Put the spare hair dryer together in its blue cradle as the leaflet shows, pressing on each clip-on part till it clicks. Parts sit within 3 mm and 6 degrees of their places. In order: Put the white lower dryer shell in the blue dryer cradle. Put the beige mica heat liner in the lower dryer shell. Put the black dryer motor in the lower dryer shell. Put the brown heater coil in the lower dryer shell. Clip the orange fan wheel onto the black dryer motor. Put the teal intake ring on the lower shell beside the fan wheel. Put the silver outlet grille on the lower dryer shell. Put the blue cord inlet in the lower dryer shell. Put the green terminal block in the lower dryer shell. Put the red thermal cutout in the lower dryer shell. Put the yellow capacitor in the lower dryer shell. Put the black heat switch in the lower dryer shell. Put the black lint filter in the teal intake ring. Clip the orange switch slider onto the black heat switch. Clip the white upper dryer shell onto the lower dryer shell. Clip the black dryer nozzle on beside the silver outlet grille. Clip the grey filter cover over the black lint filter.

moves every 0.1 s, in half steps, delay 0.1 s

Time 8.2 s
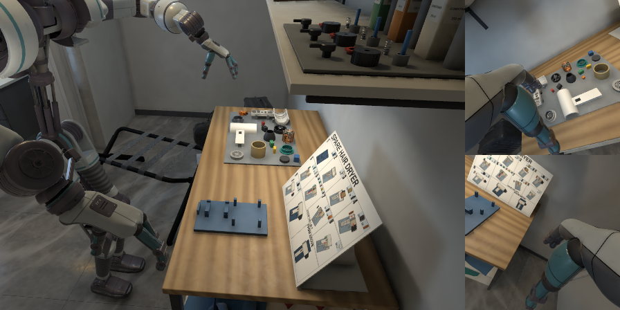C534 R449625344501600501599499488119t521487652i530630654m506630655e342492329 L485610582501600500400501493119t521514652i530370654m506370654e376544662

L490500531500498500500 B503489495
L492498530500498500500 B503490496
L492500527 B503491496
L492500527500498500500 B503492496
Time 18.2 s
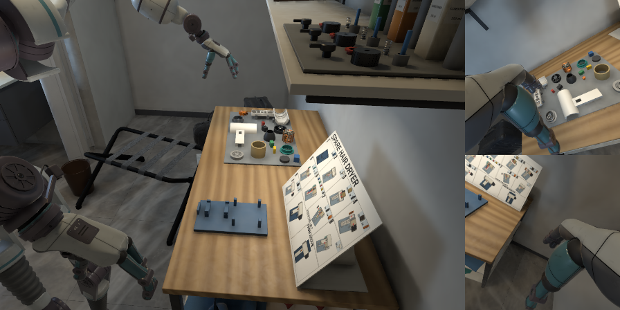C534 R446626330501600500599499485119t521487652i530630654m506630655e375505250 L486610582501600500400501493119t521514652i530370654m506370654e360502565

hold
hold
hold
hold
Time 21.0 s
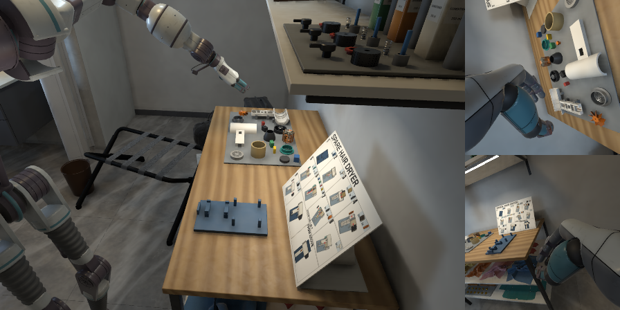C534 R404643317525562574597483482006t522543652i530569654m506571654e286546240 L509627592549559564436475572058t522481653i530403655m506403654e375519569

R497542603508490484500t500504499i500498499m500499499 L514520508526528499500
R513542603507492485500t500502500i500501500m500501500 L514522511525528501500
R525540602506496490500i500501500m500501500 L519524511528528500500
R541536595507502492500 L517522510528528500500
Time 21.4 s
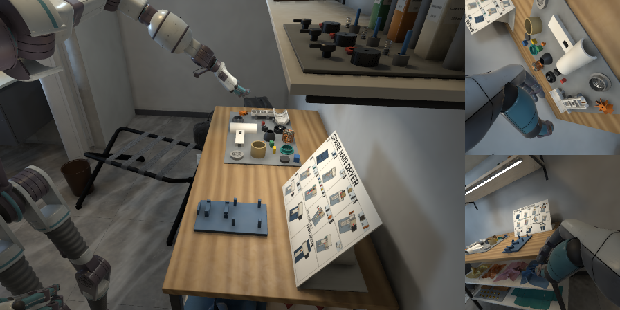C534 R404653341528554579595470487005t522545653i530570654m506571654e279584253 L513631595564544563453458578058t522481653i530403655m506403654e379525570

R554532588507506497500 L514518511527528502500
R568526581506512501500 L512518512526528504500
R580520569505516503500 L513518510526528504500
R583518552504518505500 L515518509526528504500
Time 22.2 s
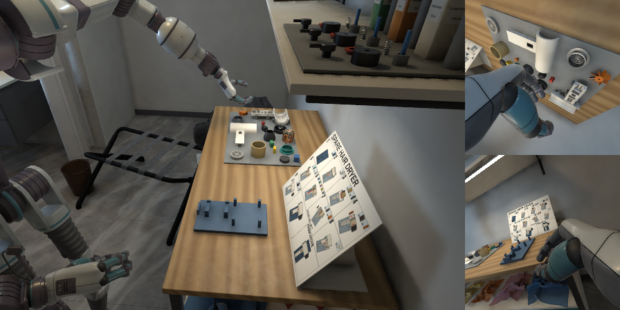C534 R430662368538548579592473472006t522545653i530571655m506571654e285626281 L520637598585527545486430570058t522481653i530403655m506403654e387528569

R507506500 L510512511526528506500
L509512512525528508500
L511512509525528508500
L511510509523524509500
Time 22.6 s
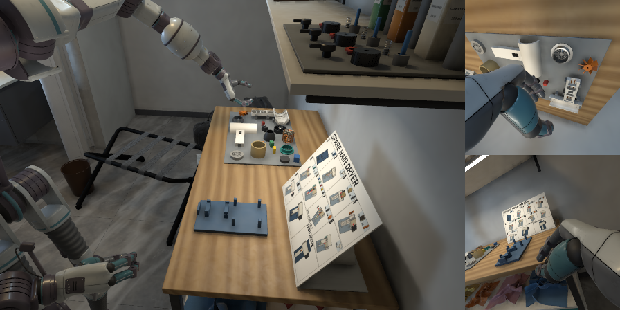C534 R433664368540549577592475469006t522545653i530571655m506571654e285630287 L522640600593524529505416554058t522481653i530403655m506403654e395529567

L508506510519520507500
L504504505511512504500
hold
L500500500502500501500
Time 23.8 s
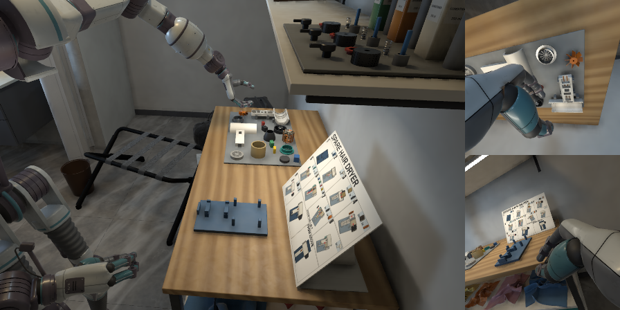C534 R433664368540549577591475469006t522545653i530571655m506571654e285630287 L525642602595527514521409535058t522481653i530403655m506403654e400529566

L508506510526526511500
L507506511525526513500
L505506510525526513500
L506504513526526511500
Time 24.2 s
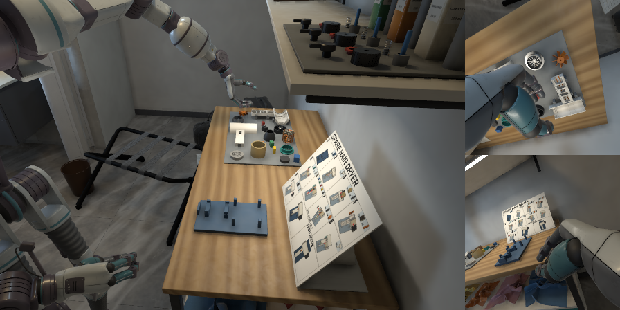C534 R433664368540549577591475469006t522545653i530571655m506571654e285630287 L526644603595532502532406516058t522481653i530403655m506403654e403530565

L505504510526526511500
L505504510525526513500
L507504509525524513500
L505502510527524514500
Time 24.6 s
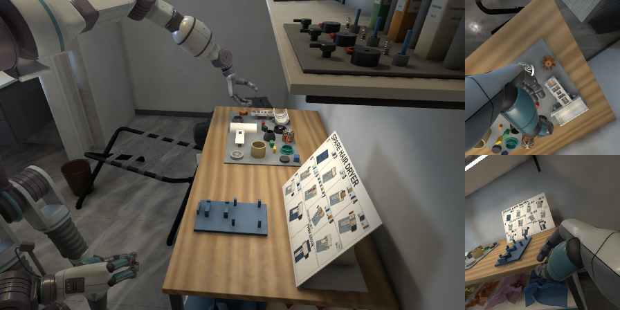C534 R433664368540549577591475469006t522545653i530571655m506571654e285630287 L527645605590542489541410488058t522481653i530403655m506403654e407531564

L503502511527526514500
L503502511525526513500
L505502510526524511500
L504502509528524512500
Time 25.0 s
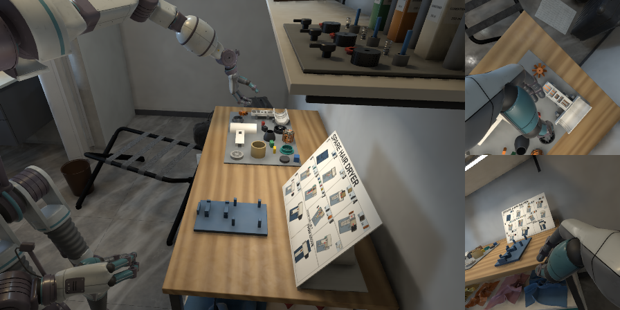C534 R433664368540549577591475469006t522545653i530571655m506571654e285630287 L527646607583552482545417466058t522481653i530403655m506403654e409532563

L504502509527524514500
L504502509525524513500
L504502509525524513500
L503502511525526513500
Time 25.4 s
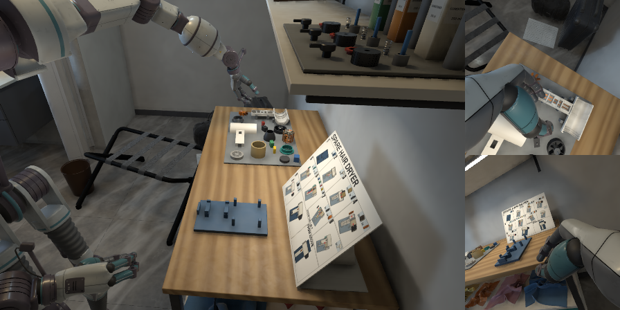C534 R433664368540549577591475469006t522545653i530571655m506571654e285630287 L527647609574564479543430443058t522481653i530403655m506403654e411533563

L503502511527526514500
L501504510528524512500
L502504508526524511500
L502504508525524513500
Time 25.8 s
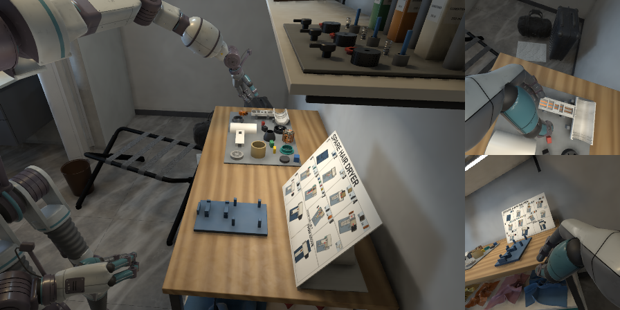C534 R433664368540549577591475469006t522545653i530571655m506571654e285630287 L527648611563574479536447423058t522481653i530403655m506403654e412535562

L503504511527524514500
L503504511527526514500
L501506510527526514500
L501506510526524511500
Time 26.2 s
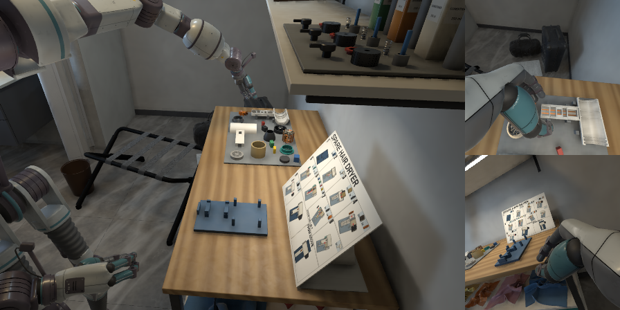C534 R433664368540549577591475469006t522545653i530571655m506571654e285630287 L527649614552584483524466409058t522481653i530403655m506403654e413537562

L501506510526524511500
L501508510526524511500
L500512507523522512500
L500516507522520511500
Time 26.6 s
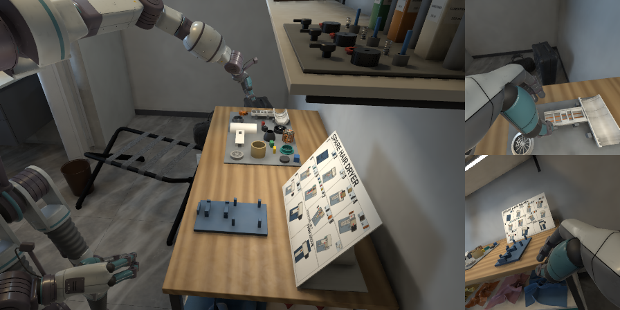C534 R433664368540549577591475469006t522545653i530571655m506571654e285630287 L527651616541591491509486401058t522481653i530403655m506403654e414538561

L500518507516516508500
L499520506513512505500
L498514503508506502500
hold
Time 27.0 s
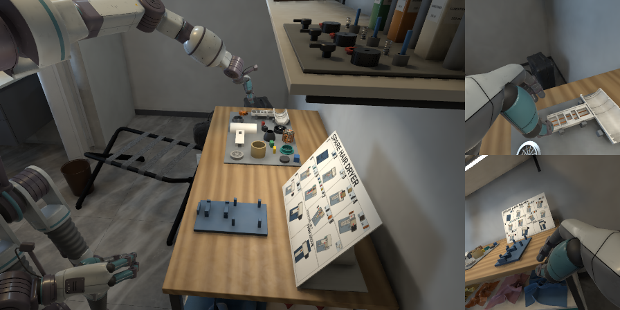C534 R433664368540549577591475469006t522545653i530571655m506571654e285630287 L527654618535594498497499400058t522481653i530403655m506403654e415541561

hold
L516506493
L535516488
L555526482
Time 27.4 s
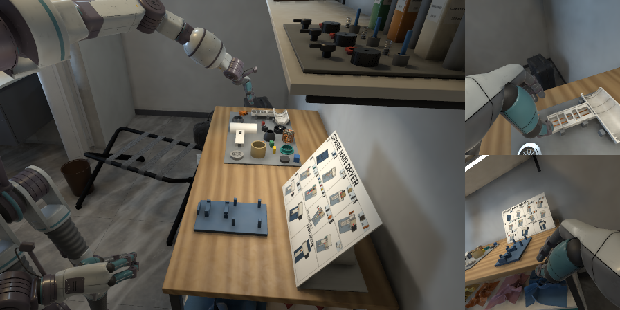C534 R433664368540549577591475469006t522545653i530571655m506571654e285630287 L528655618534594499496500400058t522481653i530403655m506403654e415543561

L567532477500500500500
L559538479
L541540485500500500500
L522536494e526538476
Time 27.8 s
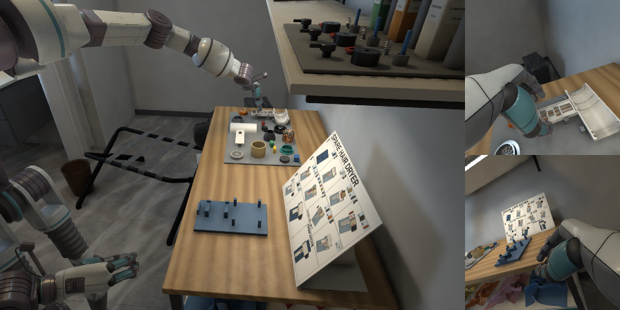C534 R433664368540549577592475469006t522545653i530571655m506571654e285630287 L541663613534594498496499400058t522481653i530403655m506403654e424561554

L507532500
L501524503
L498520499
L500510500
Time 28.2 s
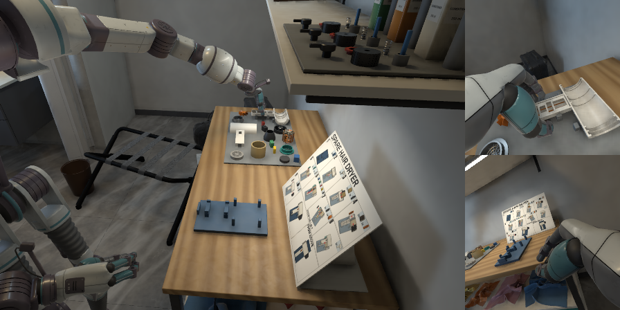C534 R433664368540549577591475469006t522545653i530571655m506571654e285630287 L543669612534594498496499400058t522481653i530403655m506403654e427564552

hold
hold
Lt500499500i500502500m500502500
Lt500496500i500506500m500505500
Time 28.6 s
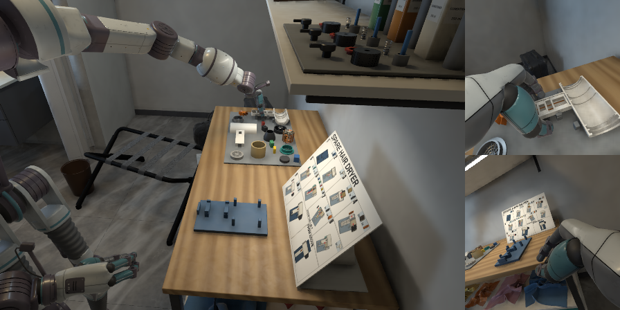C534 R433664368540549577591475469006t522545653i530571655m506571654e285630287 L543670612534594498496500400058t522481653i530403655m506403654e427565551

hold
Lt500496500i500506500m500505500
Lt500496500i500501500m500499500
Lt500496500m500499500
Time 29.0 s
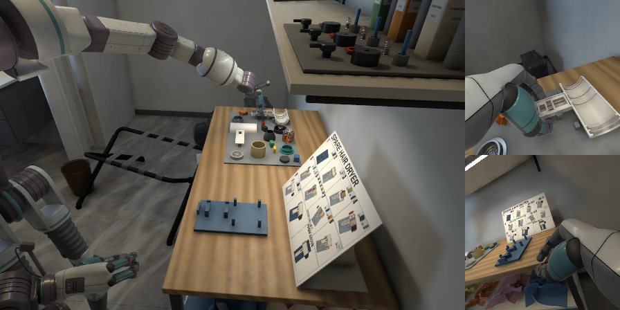C534 R433664368540549577591475469006t522545653i530571655m506571654e285630287 L543670613534594498496500400050t522477653i530407655m506407655e427565551

Lt500496500
Lt500496500
Lt499496500
Lt499496500
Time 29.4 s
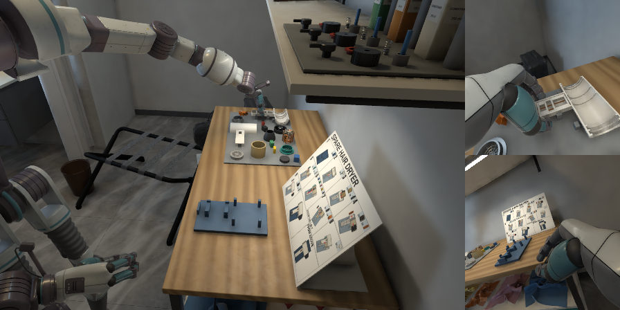C534 R433664368540549577591475469006t522545653i530571655m506571654e285630287 L543670613534594498496500400046t522473653i530406655m506405655e427565551

Lt500496500
Lt500496500
Lt500497500
Lt500497500
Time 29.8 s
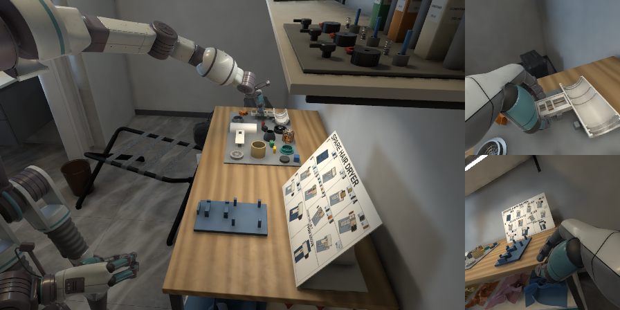C534 R433664368540549577591475469006t522545653i530571655m506571654e285630287 L543670613534594498496500400042t521468653i530406655m506405655e427565551

Lt500497500
Lt500498499i500505499m500502499
Lt501490497i500511498m500505499
Lt502481494i500516497m500508498
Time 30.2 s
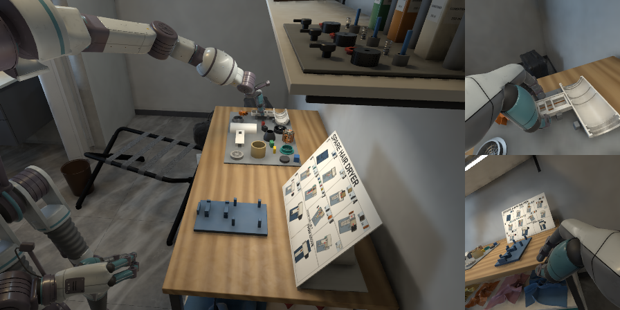C534 R433664368540549577591475469006t522545653i530571655m506571654e285630287 L543670612534594498496500400040t521466653i530406655m506405655e427565551

Lt502478493i500517496m500508498
Lt502479494i500516497
hold
L500496500
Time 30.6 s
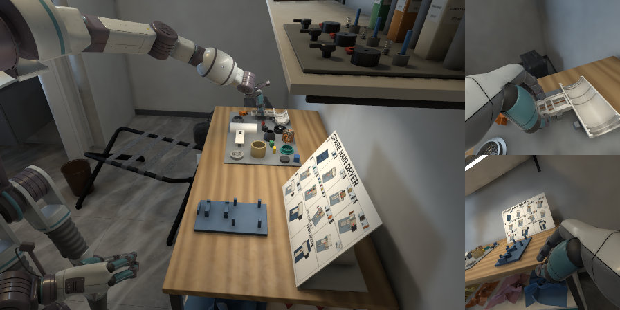C534 R433664368540549577591475469006t522545653i530571655m506571654e285630287 L543670613534594498496500400036t522465653i530408655m506407654e427565551

L500488500
L500478500
L500470500
L498466499
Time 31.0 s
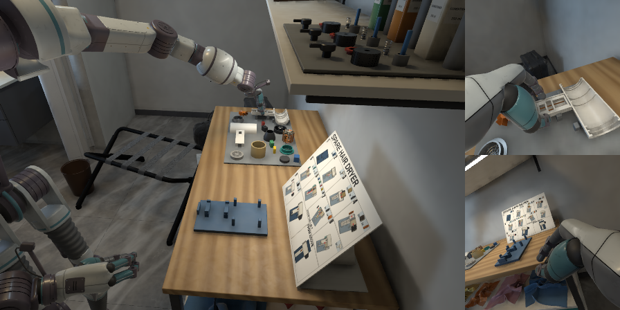C534 R433664368540549577591475469006t522545653i530571655m506571654e285630287 L543668613534594498496500400036t522465653i530408655m506407654e426564552

L499468497
L500474500t501481494m501511498
hold
hold
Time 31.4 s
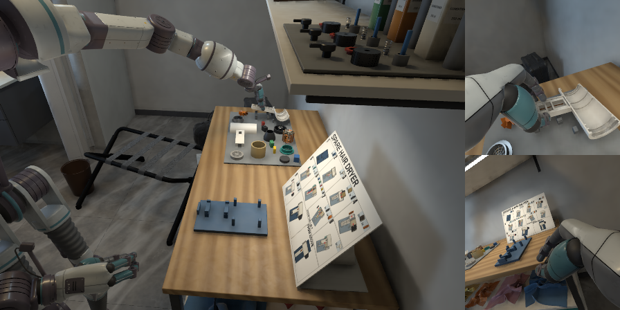C534 R433664368540549577591475469006t522545653i530571655m506571654e285630287 L543662612534594499496500400032t522462652i530414654m506406654e425559554

hold
L499498502
hold
hold
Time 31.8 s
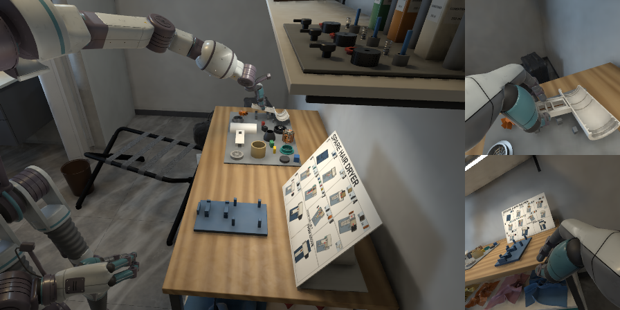C534 R433664368540549577591475469006t522545653i530571655m506571654e285630287 L543662613534594498496500400032t522462652i530414654m506406655e425559554

L499498502
hold
hold
hold
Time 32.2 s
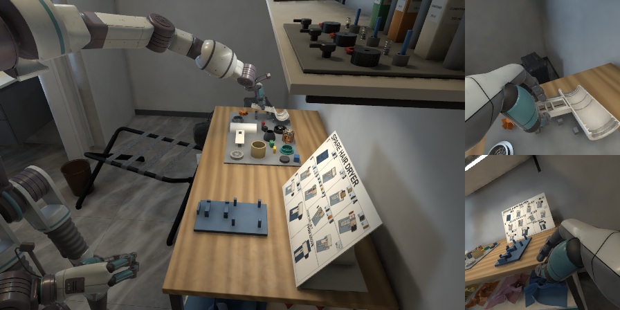C534 R433664368540549577591475469006t522545653i530571655m506571654e285630287 L543661613534594498496500400032t522462652i530414654m506406655e424559554

hold
hold
hold
hold
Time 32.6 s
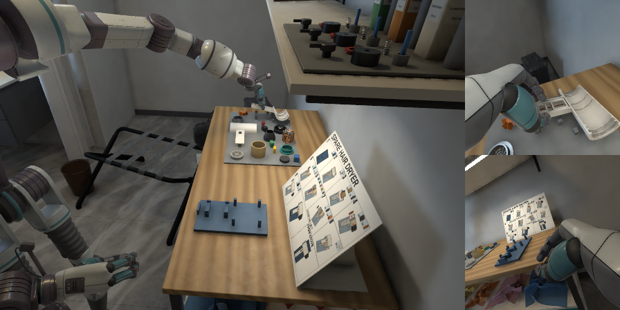C534 R433664368540549577591475469006t522545653i530571655m506571654e285630287 L543661613534594498496500400032t522462652i530414654m506406655e424559554

hold
L501500498
Lm500512497
hold
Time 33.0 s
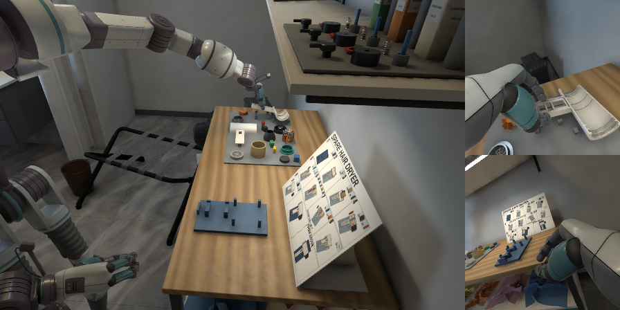C534 R433664368540549577591475469006t522545653i530571655m506571654e285630287 L543661613534594498496500400032t522462652i530414654m506406655e424559554

hold
L492484490498500496500
L485466479492500493500
L468454460482502487500
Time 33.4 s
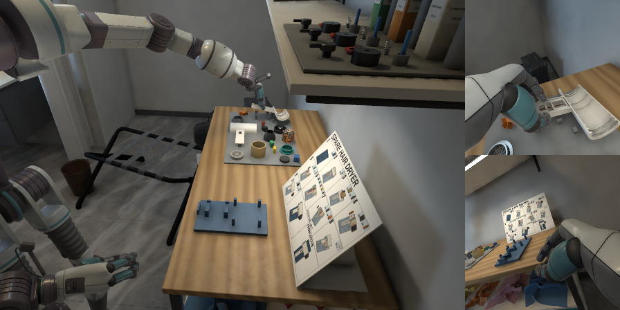C534 R433664368540549577592475469006t522545653i530571655m506571654e285630287 L542660611535593497496499400032t522462652i530414654m505406655e422554556

R498500499 L454458440474502485500
L445464428469502482500
L444472422465504481500
L448478420462504482500
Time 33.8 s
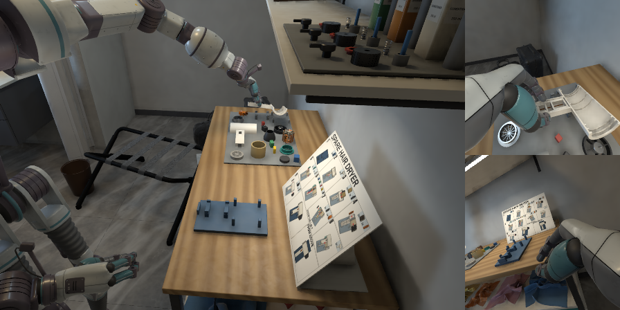C534 R433664368540549577591475469006t522545653i530571655m506571654e285630286 L535652600545588484494484401032t522462652i530414654m505406655e414539561

L452480420463504485500
L457482420463506485500
L460484423463506485500
L468488429465506488500t499481494i499509498m501512496e475468503
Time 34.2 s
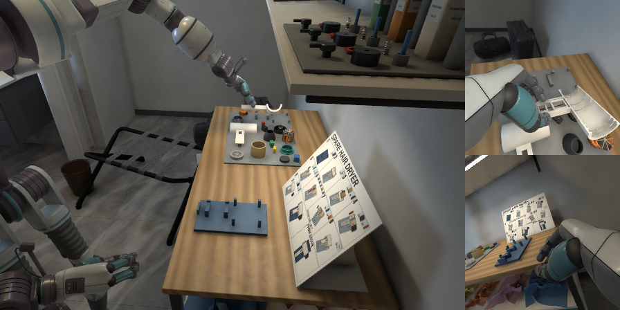C534 R433664368540549577591475469006t522545653i530571655m506571654e285630287 L525647582555574461488461409031t522462652i530414654m505407655e406523563

L474490435468506490500e470488508
L480490444473506491500e465502512
L483494450478506494500
L489492456480506495500
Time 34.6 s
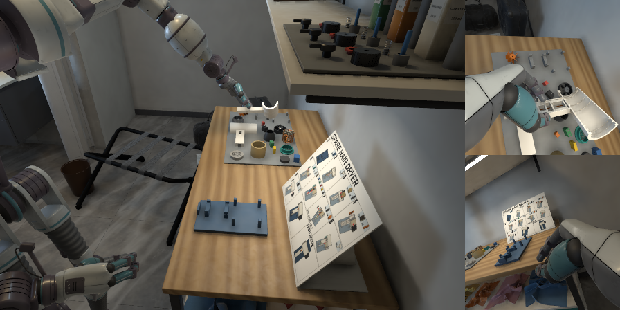C534 R433664368540549577592475469006t522545653i530571655m506571654e285630286 L520644569558559445482443420031t522462652i529414654m505407654e401519564

L492494458481506496500
L495492457480506495500e467530513
L497492454479506497500
L499492451478508498500
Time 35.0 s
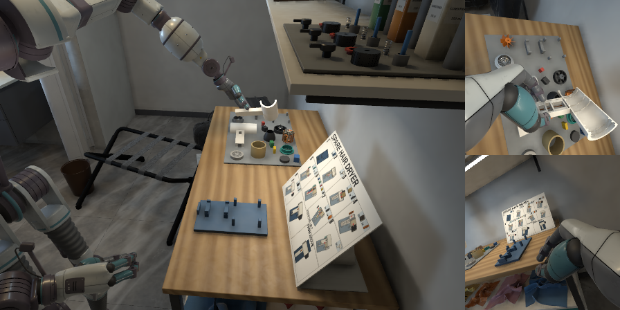C534 R433664368540549577591475469006t522545653i530571655m506571654e285630286 L518642559558549435477433429031t522462652i529414654m505407654e393525567

L504490446476510497500e481536508
L511488439472512497500e498536503
L518486427468516499500e512536500
L528482419466520503500
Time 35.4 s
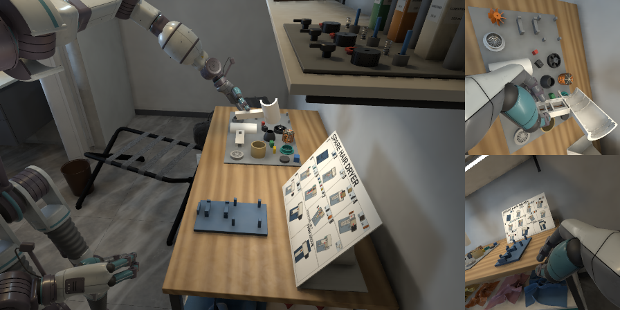C534 R433664368540549577591475469006t522545653i530571655m506571654e285630286 L519640547554535424472422444031t522462652i529414654m505407654e389531569

L536480417467522504500
L540482414468524507500
L546482408472524509500
L549484403477526512500
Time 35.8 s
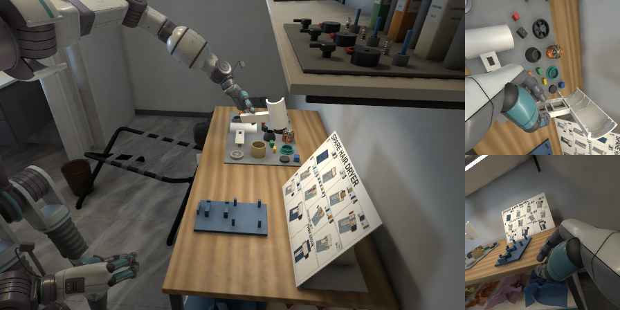C534 R433664368540549577591475469006t522545653i530571655m506571654e285630287 L526634526538514409467410472031t522462652i529414654m506407654e402540566

L546486399483526513500t498482494
L539490395490524513500
L532492391500520512500
L517496389510516511500
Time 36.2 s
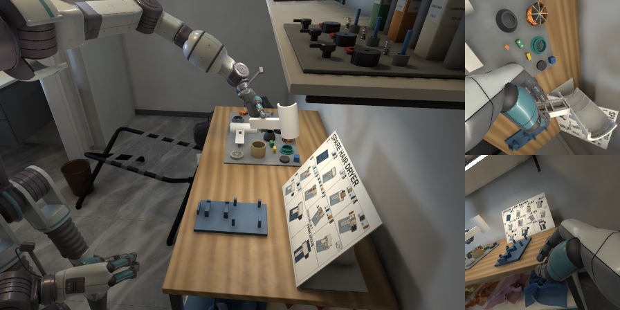C534 R433664368540549577591475469006t522545653i530571655m506571654e285630287 L534632507522507403472405487031t522462652i529414654m506407654e414543561

L502500387520512510500
L487506394530506509500
L474508400536502505500
L466510412538500502500
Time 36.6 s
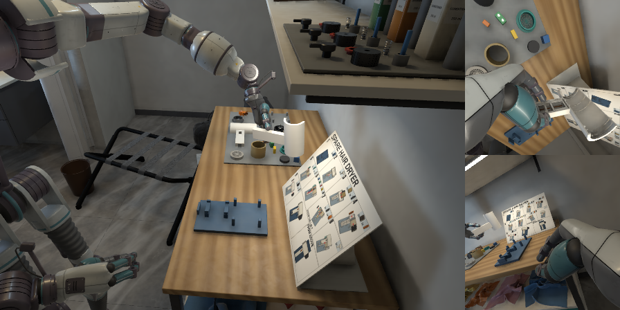C534 R433664368540549577591475469006t522545653i530571655m506571654e285630287 L534633482512525404478406473031t521462652i529414654m506407654e421544558

L464510420538498499500
L460514427538494499500
L458516430538494499500
L458516433537494497500
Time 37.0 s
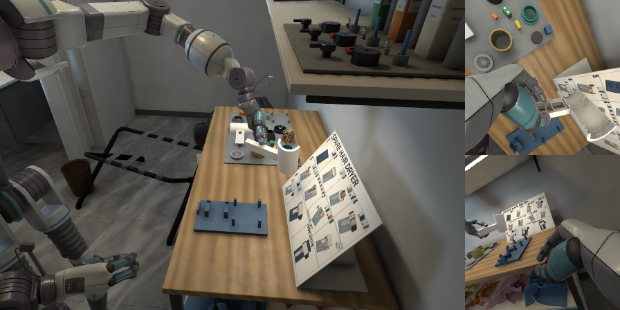C534 R433664368540549577591475469006t522545653i530571655m506571654e285630287 L527636467514548413479416450031t521462652i529414654m506407654e422544557

L457516435537492497500e543500475
L454518437539492498500t498483495i500507498m501513496
L452518436540492499500
L452520436540492496500
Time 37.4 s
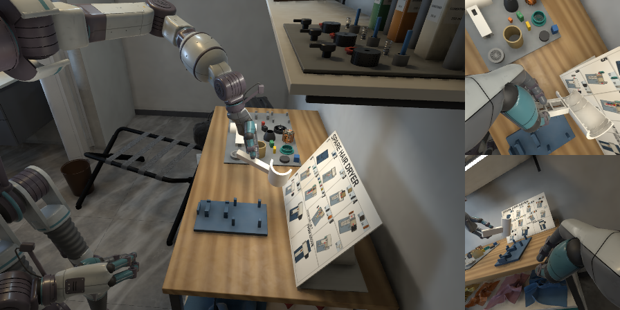C534 R433664368540549577592475469006t522545653i530571655m506571654e285630287 L518640455519568430480433429025t522460652i529423652m505405654e430544553

L451524438539490498500t498485496m501516496
L450524440539490498500
L448526439539492498500
L445530439540492496500
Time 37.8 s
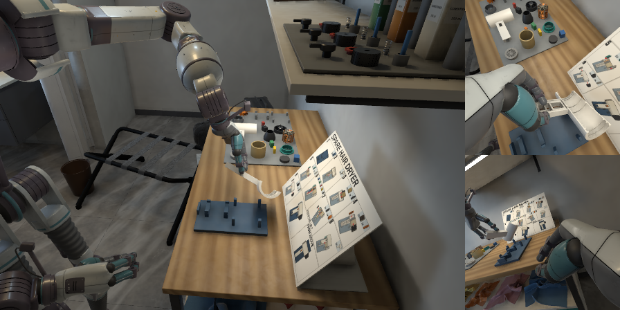C534 R433664368540549577591475469006t522545653i530571655m506571654e285630287 L508645443526584453484456412024t522460652i529426651m505405654e446547540

L445532439540490496500t498484495i500502500m501517496e599520377
L444534441540490496500e595520365
L444536441539490498500e582530360
L452542452532492498500e560540377
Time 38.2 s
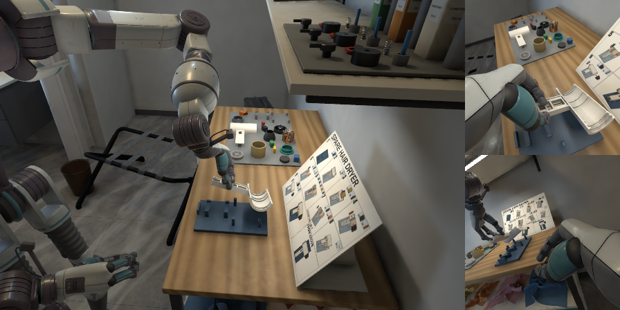C534 R433664368540549577591475469006t522545653i530571655m506571654e285630287 L498651431532592479489482402023t522460652i529427651m505405654e465552517

L465546465524494498500
L479548485
L491540495506500501500
L499526502
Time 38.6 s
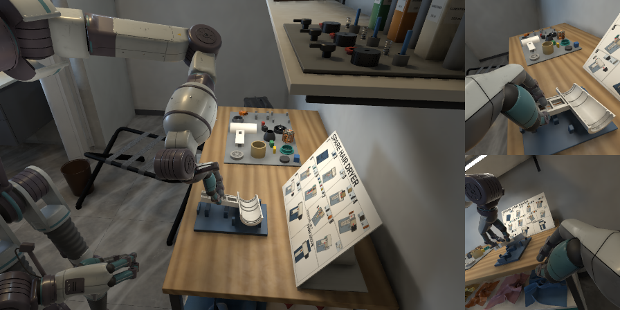C534 R433664368540549577591475469006t522545653i530571655m506571654e285630287 L490660424535594496493499400023t521460652i529428651m505405655e475561496

hold
hold
L500500500505502499500
L498498499510504495500
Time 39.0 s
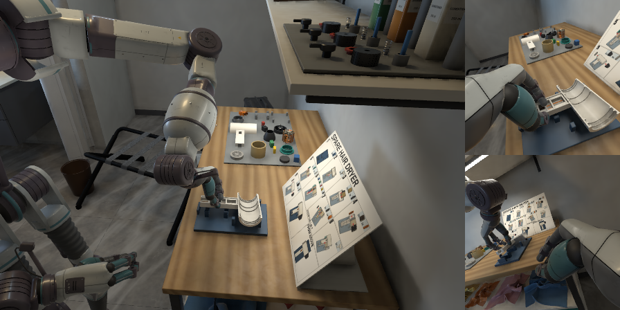C534 R433664368540549577591475469006t522545653i530571655m506571654e285630287 L490662424535594497493500400023t520460652i529428651m505404655e475562495

L495494497516506493500
L494494499517506491500e517492456
L495498497514506492500e518484455
L497502498510504495500e514486462
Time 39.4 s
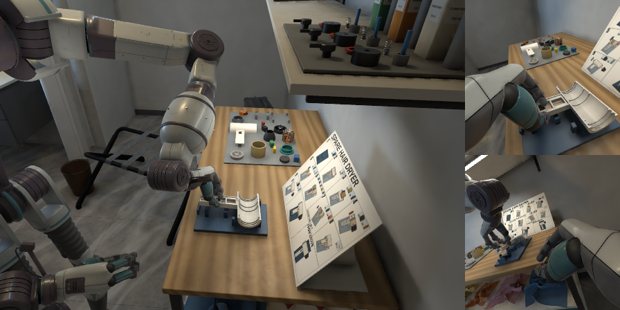C534 R433664368540549577591475469006t522545653i530571655m506571654e285630287 L489661424540591505488511401023t521460652i529428651m505405655e478560487

L498510499507502497500
L499516502
hold
L502504501
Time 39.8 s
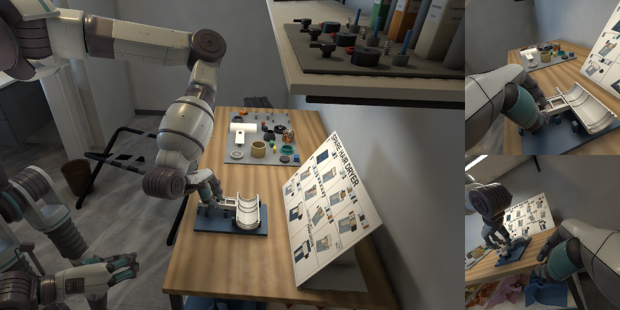C534 R433664368540549577591475469006t522545653i530571655m506571654e285630287 L489663424542590508487514402023t521460652i529428651m505405655e479561484

hold
hold
L500500500501500498500
L498500499501500494500
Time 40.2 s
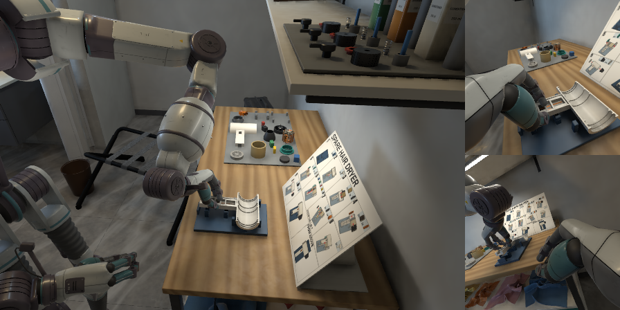C534 R433664368540549577591475469006t522545653i530571655m506571654e285630287 L489663424543590508487514402023t520460652i529428651m505404655e479561484

L498502499502500492500
L498502499501498494500
L498502499501498494500
hold
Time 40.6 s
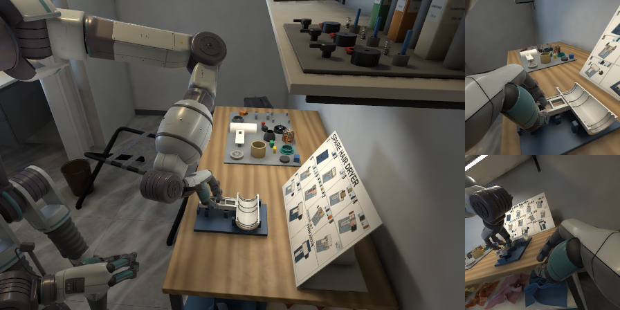C534 R433664368540549577591475469006t522545653i530571655m506571654e285630287 L489664424546588509488516402023t520460652i529428651m505405655e479562482

L500500500499500497500
hold
hold
hold
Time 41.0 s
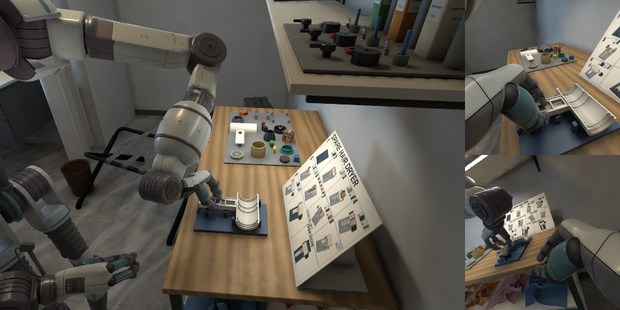C534 R433664368540549577591475469006t522545653i530571655m506571654e285630287 L488664424548587508488516402023t520460652i529428651m505405655e479563482

L501502498500500496500
L498502499501500491500
L498502499501500491500
L500502500502500492500m501518495
